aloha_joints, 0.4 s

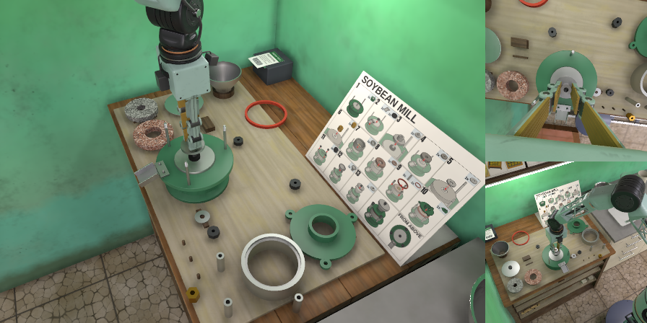R joints -37 42 100 0 38 36, 669 473 173, 0 0 -100, 1 -100 0, 27. Torso joints 230. Base. Camera 463 -241 835, 31 62 -72, 90 -44 0
[-0.638, 0.731, 1.741, -0.002, 0.669, 0.633, 0.15, 0.230, 0.000, 0.000, 0.000]

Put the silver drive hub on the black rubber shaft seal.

[-0.638, 0.733, 1.742, -0.001, 0.665, 0.633, 0.08, 0.230, 0.000, 0.000, 0.000]
